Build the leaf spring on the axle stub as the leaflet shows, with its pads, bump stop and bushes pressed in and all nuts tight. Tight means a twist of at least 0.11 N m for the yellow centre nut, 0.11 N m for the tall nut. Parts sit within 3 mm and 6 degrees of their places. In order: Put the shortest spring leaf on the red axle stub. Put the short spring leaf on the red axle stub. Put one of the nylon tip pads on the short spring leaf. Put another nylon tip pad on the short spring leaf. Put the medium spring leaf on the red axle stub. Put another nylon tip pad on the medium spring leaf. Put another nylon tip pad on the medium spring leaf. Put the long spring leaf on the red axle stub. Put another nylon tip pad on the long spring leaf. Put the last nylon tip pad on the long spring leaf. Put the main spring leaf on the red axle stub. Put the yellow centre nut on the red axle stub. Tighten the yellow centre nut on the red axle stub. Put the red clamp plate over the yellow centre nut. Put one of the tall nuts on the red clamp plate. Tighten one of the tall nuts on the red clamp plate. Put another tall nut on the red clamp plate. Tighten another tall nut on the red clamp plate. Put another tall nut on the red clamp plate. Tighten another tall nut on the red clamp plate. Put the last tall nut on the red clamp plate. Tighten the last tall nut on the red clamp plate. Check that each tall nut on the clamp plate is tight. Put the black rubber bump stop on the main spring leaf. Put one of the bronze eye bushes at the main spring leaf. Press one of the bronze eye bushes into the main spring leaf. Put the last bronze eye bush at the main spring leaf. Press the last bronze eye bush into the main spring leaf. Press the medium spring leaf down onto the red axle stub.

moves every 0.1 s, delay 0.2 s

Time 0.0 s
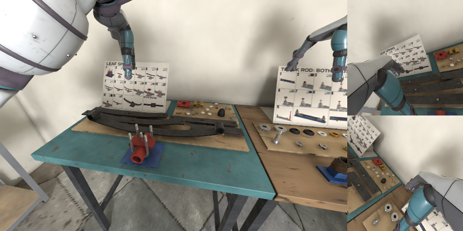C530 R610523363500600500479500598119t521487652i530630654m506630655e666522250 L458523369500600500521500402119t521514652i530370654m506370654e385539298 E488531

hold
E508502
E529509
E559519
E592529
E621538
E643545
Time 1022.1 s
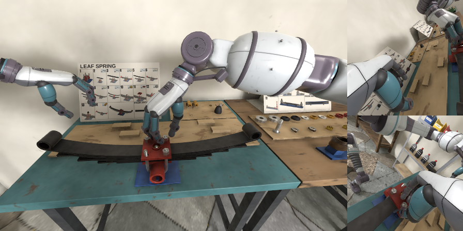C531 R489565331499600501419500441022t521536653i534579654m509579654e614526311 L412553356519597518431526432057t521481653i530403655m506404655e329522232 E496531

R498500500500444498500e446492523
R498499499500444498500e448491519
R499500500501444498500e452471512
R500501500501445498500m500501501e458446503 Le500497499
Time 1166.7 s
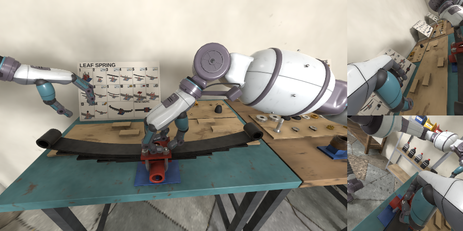C531 R489567318494600497408493462003t524541633i527574635m509554589e621539306 L412552356519597518431526432057t521481653i530403655m506404655e329521232 E496531

R501501500500510500500
R501501501500512500500
R501501500500512500500e510492492
R501501500500512500500
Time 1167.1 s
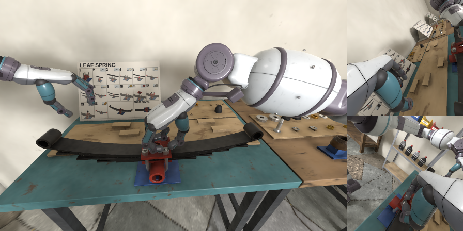C531 R489567318494600498405493470003t523541634i527573635m509554589e623539305 L412552356519596518431526432057t521481653i530403655m506404655e329521232 E496531

R500502500500512500500
R500502500500513501500
R501501499500510501500t502505498i501496498m500500499
R500501499500505500500
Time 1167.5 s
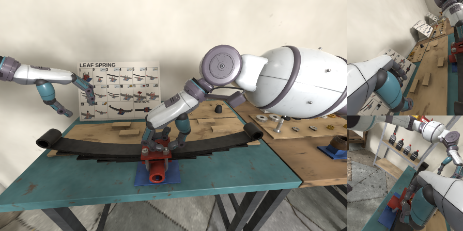C531 R490567318494600499401493487002t523541633i527573635m509554589e626536302 L412552356519596518431526432057t521481653i530403655m506404655e329521232 E496531

Rt502507497i501494497m500500498
hold
Rt502508497i501493497m500500498
hold
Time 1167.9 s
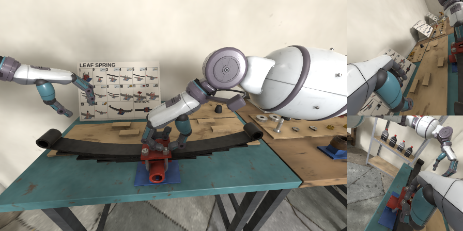C531 R490567318493600499400493496002t523541633i527573635m509554587e628535301 L412552356519597518431526432057t521481653i530403655m506404655e329521232 E496531

Rt503509496
Ri502492496m500500499
hold
Rt503511495i502491495m500500498
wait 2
Rt503512495i502489495
hold
Rt503513494i502488494m500501499
R500502498t502509496i501492496m500500499
Rt500502499i500498499m500499500
Rt500499500i500501500m500499501
hold
Rt500498500i500502500
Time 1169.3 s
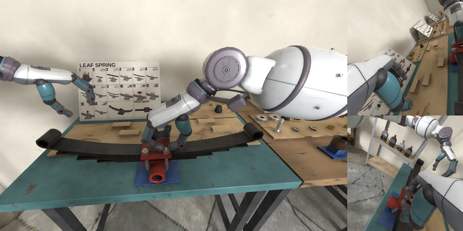C531 R490567318493600499400493496002t523541633i527573636m509554583e628535301 L412552356519597518431526432057t521481653i530403655m506404655e329521232 E496531

Ri500502500
Rt501496500i500504500
hold
Ri499504500m500500502
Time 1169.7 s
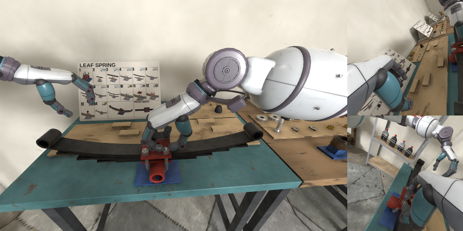C531 R490567318493600499400493496004t523539633i527575636m509554584e628535301 L412552356519597518431526432057t521481653i530403655m506404655e329521232 E496531

Rt500501500i499502500m500500505
R500500500501498500500t500501500m500500507
R499500500501492500500
R499501500500487500500m500501504
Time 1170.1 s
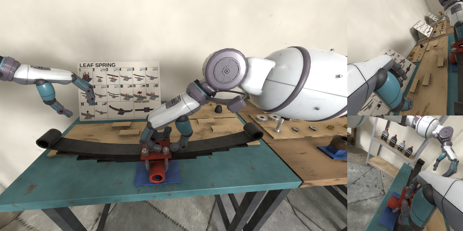C531 R490568318493600499400493496009t524536633i527579636m509554586e628535301 L412552356519597518431526432057t521481653i530403655m506404655e329521232 E496531

R499502501499485500500e491506508
R500502501499484500500
R500501500500484500500
R500501499500486500500
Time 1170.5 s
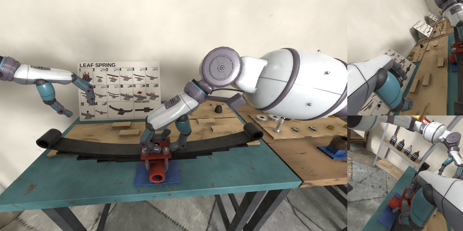C531 R489568318493600499402493480009t524537633i526579636m509554592e626537303 L412552356519597518431526432057t521481653i530403655m506404655e329521232 E496531

hold
R500500500500498499500
hold
hold
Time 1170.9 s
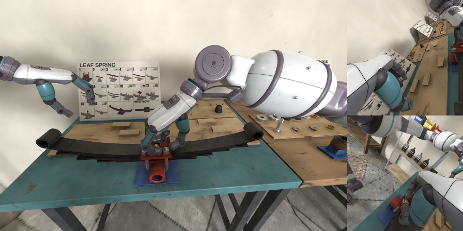C531 R490568318493600497408492463009t524537633i526579636m509555592e622540306 L412552356519597518431526432057t521481653i530403655m506404655e329521232 E496531

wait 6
Rt500502500i500497500
Rt500505500i500495500
Ri500495500
Rt501500500i500499499
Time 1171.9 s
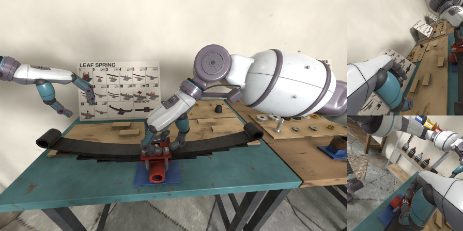C531 R490568318494600497408493462008t524538633i526579636m509555592e622540306 L412552356519597518431526432057t521481653i530403655m506404655e329521232 E496531

Rt501505497i501493496m500500499
Rt502511494i503487493m500499496
Rt502516492i503483491
Ri503485492m500500496
Rt502517492i503484492m500500496
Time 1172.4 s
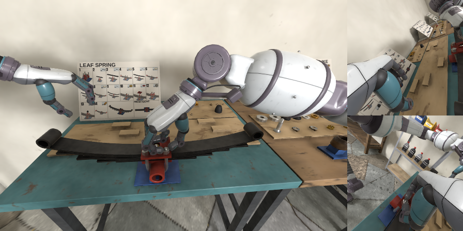C531 R490568318494600497408493462003t524541632i527575635m509555591e622540306 L412552356519597518431526432057t521481653i530403655m506404655e329521232 E496531

Rm500500496
R500500500500501500500m500500496
R501500501500505500500m500500496
R501501501500509500500
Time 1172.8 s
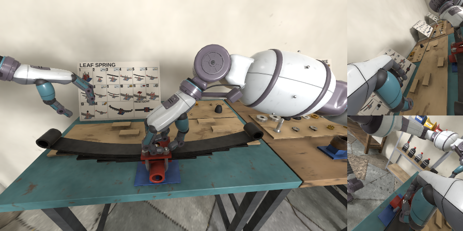C531 R490568318494600497408493462002t524541633i527574635m509554586e622539306 L412552356519597518431526432057t521481653i530403655m506404655e329521232 E496531

R501501501500512500500m500500496e510493492
R501501501500512501500
R500501501500512501500
R500501501500512500500m500502499
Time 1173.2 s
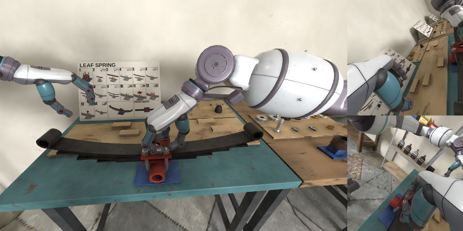C531 R490568318494600498404494473002t523541633i527574635m509554581e624538304 L412552356519596518431526432057t521481653i530403655m506404655e329521232 E496531

R500501501500512500500
R501501500500511500500
R501501500500507500500
hold
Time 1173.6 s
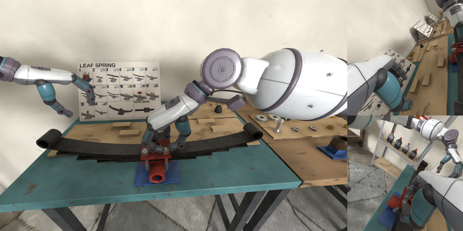C531 R490568318494600499401493490003t523541633i527573635m509556579e627536302 L412552356519596518431526432057t521481653i530403655m506404655e329521232 E496531

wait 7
Rt505517491
hold
hold
hold
R500501499500505500500
R500501499500511500500e507492494
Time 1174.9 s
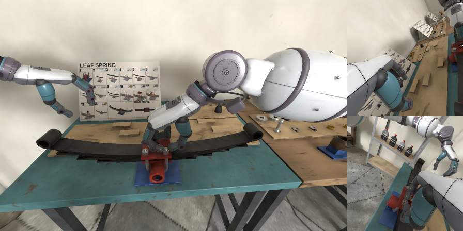C531 R490568318493600499400493496003t522541633i527573635m509556579e628535301 L412552356519596518431526432057t521481653i530403655m506404655e329521232 E496531

R500501499500513500500
R500501499501513500500
R500501499500513500500
R500501499500513500500
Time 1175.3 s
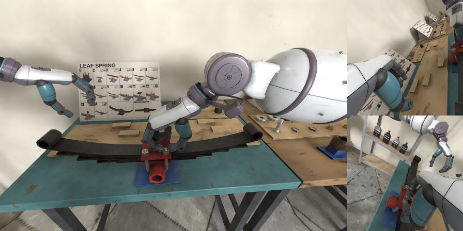C531 R490569319493600500401493508002t522542633i527573634m509556579e630534299 L412553356519596518431526432057t521481653i530403655m506404655e329521232 E496531

R500501499500513500500t507517491i502486493
R500502498501513500500
R500502498501513500500e502492498
R500502498500512500500
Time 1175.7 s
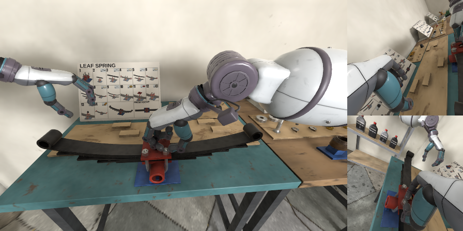C531 R490569319493600501404493526002t521542633i527573634m509556579e631531298 L412553356519597518431526432057t521481653i530403655m506404655e329521232 E496531

R500502498500508500500
R499502498500504500500
hold
hold
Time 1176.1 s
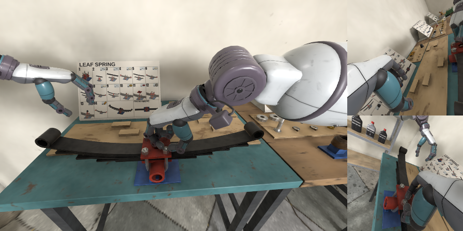C531 R490567318494600503409493541002t521542632i527573635m509556579e632528297 L412551355519596518431526432057t521481653i530403655m506404655e329521231 E496531

hold
hold
Rt509517491i503486493
hold
hold
R499502498
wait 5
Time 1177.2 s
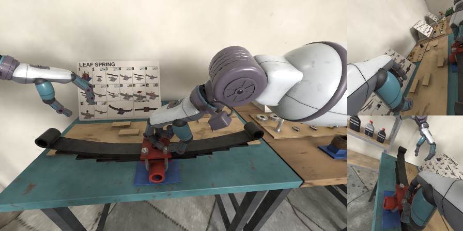C531 R490567318493600503409493541002t522542633i528573635m509556579e632528297 L412551355519597518431526432057t521481653i530403655m506404655e329521231 E496531

hold
Rt509517491
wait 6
Rt510518491
hold
R499502498500503500500
R499502498500506500500
R500502498500508500500
R500503498500509500500
R500503498500507500500
R500503498500504500500
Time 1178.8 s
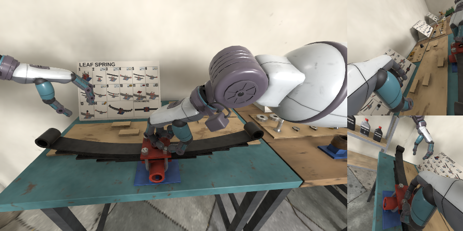C531 R491567318493600503412493547002t523542633i528573635m509556579e632527297 L412551355519597518431526432057t521481653i530403655m506404655e329521231 E496531

hold
hold
hold
hold
hold
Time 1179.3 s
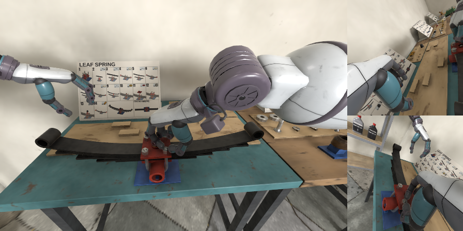C531 R491567318494600504415493552003t522542633i528574635m509556579e631527297 L412551355519597518431526432057t521481653i530403655m506404655e329521231 E496531

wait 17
Rt508516491i501487494
Rt504508497i500494498
Rt500499500i501500500
Ri501501500
hold
Rt501498500i500501500
Rt501497500i500502500
Rt500496500i499503500
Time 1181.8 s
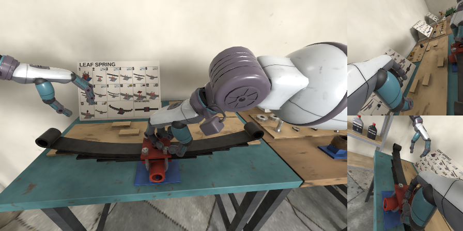C531 R491568318494600504415493552004t522541633i528575635m509556579e631527297 L412551355519596518431526432057t521481653i530403655m506404655e329521232 E496531

R500500500i499503500
Rt500499500
Rm500499505
Rt501501500i499500500m500498509
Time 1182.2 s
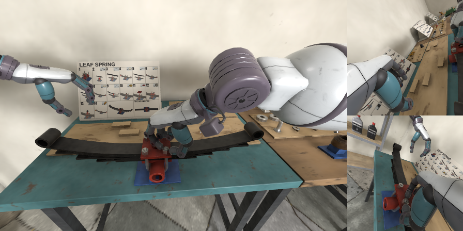C531 R491568318494600504415493552009t522537633i528578635m509556579e631527297 L412551355519597518431526432057t521481653i530403655m506404655e329521231 E496531

Rm500498509
Rm500500507
Rm500500505
Rt501500500m500500504
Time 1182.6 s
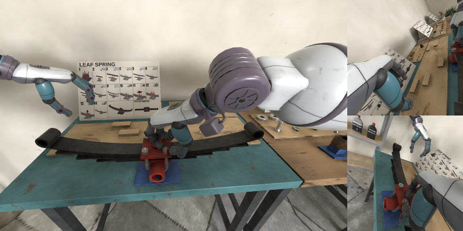C531 R491568318494600504415493552008t523537633i527579635m509554587e631527297 L412551355519597518431526432057t521481653i530403655m506404655e329521231 E496531

hold
hold
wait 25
R500496500t500498500i499502500
R500492499
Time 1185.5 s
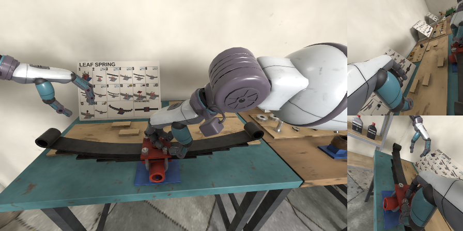C531 R491568318494600504415493552008t524538633i526579635m509554592e631527297 L412551355519597518431526432057t521481653i530403655m506404655e329521231 E496531

R499488500i500502500
R498486501500498500500
R498490505500494500500e498494500
R499496509500491500500
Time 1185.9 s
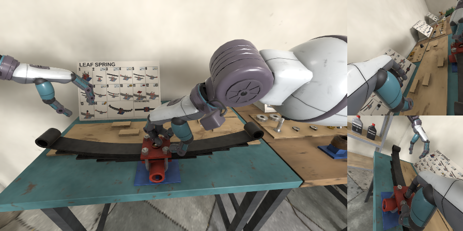C531 R490564318494600504415493552011t524536633i526581635m509554593e631526297 L412551355519597518431526432057t521481653i530403655m506404655e329521232 E496531

R499500511500490500500
R499502512499490500500
R498501512500489500500
R499500511500489500500
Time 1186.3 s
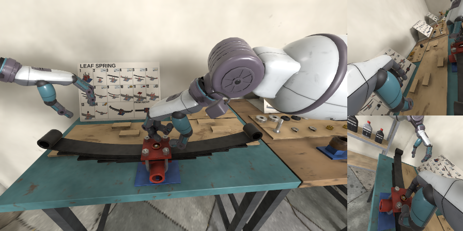C531 R490564322494600503409493541011t524536633i526581635m509554593e631527298 L412553356519597518431526432057t521481653i530403655m506404655e329521232 E496531

R499500510500490500500
R499500510500490500500
R498500511500489500500
R499499511500489500500
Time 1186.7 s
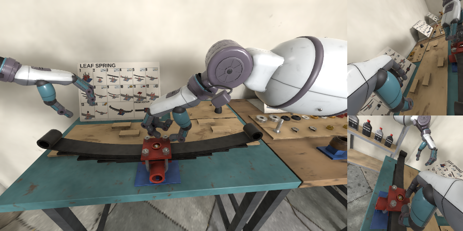C531 R489564326493600502404493526011t524536633i526581635m509554593e629529299 L412553356519597518431526432057t521481653i530403655m506404655e329521232 E496531

R499500510500490500500
R498500509500491500500e493502506
R499502507500493500500
R500504505500495500500
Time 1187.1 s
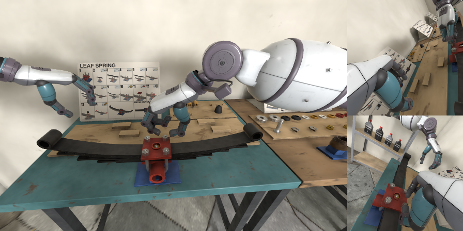C531 R489564330493600501401493511011t524536633i526581635m509554593e627532302 L412553356519597518431526432057t521481653i530403655m506404655e329521232 E496531

R500506502
R500506501
hold
hold
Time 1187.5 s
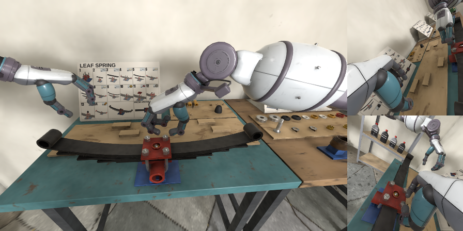C531 R489566332493600500400493505011t524536633i526581635m509554593e625533303 L412552356519597518431526432057t521481653i530403655m506404655e329521232 E496531

hold
hold
R501502500
R502504501
R501505501
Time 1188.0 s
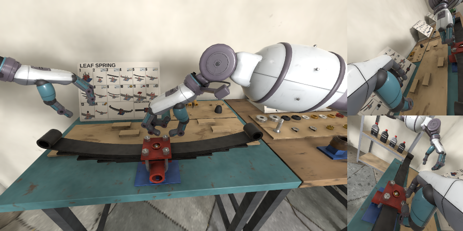C531 R489566332493600500400493505011t524536633i526581635m509554593e625534303 L412552356519597518431526432057t521481653i530403655m506404655e329521232 E496531

R501505501
R500504500
R501503500
R500503500
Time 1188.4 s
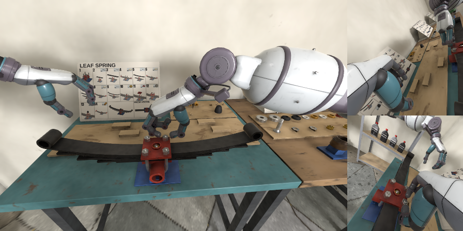C531 R489568333493600500400493505011t524536633i526581635m509554593e626535303 L412552356519597518431526432057t521481653i530403655m506404655e329521232 E496531

hold
hold
hold
Rt500503500i500497500
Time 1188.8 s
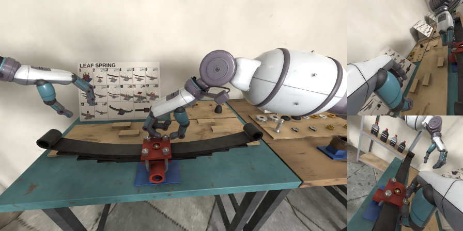C531 R489569333493600500400493505011t524536633i526581635m509554593e626536303 L412552356519597518431526432057t521481653i530403655m506404655e329521232 E496531

Rt500504500i500495500
hold
Ri500495500
Ri501495500
Rt500502501i500501500
